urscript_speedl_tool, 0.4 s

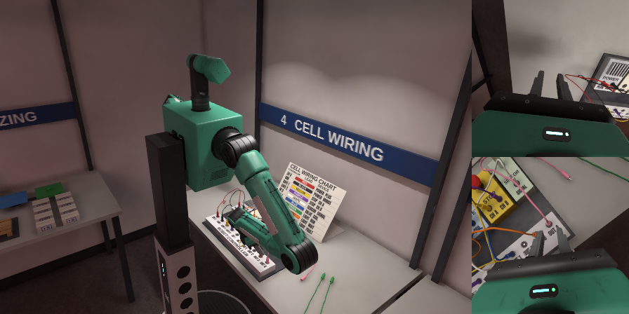R 105 971 1111, 49 87 3, 8 -1 -100, 27. L -65 897 1820, 0 100 0, 55 0 -83, 27. Base. Camera 1089, 0 42 91, 100 1 0

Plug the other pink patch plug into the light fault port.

speedl(in_tool([0.126, 0.136, 0.018, -0.29, -0.61, -0.41]), a=5) # right
rq_move(193) # right
speedl(in_tool([0.001, 0.002, 0.000, 0.00, 0.00, 0.00]), a=5) # left
rq_move(193) # left
set_base([0.000, 0.000, 0.000])
